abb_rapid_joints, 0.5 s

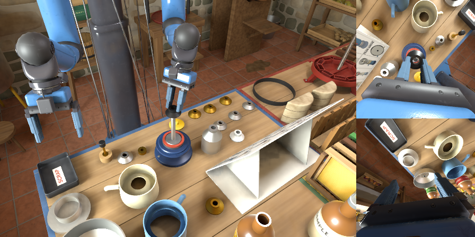R joints 20 -3 129 0 -106 1, 433 -344 280, 32 -12 -94, 36 93 1, 94. L joints -24 3 113 12 -100 147, 447 5 233, 17 -30 -94, -87 -50 0, 29. Torso joints 793. Base. Camera 987 -316 776, -61 38 -69, 52 85 1
T_ROB_R: MoveAbsJ [20.0,-2.6,128.5,-0.1,-105.8,1.2], vmax, fine, tool0;
T_ROB_R: g_MoveTo 94.0;
T_ROB_L: MoveAbsJ [-23.7,3.3,112.8,11.9,-99.6,147.3], vmax, fine, tool0;
T_ROB_L: g_MoveTo 28.6;
Set_torso [793.0];
Set_base [0.0,0.0,0.0];

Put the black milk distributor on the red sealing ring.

T_ROB_L: MoveAbsJ [-23.8,2.0,109.8,11.8,-95.3,146.5], vmax, fine, tool0;
T_ROB_L: g_MoveTo 0.0;
Set_base [0.2,-0.2,0.0];
